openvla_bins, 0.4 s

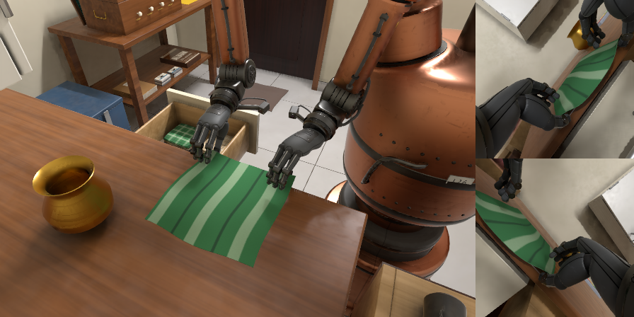R -59 -3 658, -19 96 19, -32 12 -94, 35, tips 13 15 104, 18 61 105, 3 64 105, -11 62 102. L 81 40 606, -35 90 27, 57 -3 82, 37, tips 13 -16 104, 17 -64 105, 3 -66 105, -10 -65 102. Camera 1319, -1 -74 -67

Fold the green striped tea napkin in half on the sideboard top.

128 127 127 128 128 128 127 128 125 129 128 129 128 128 127 129 128 129 128 128 127 126 128 128 128 121 128 126 128 128 130 128 128 130 128 128 130 128
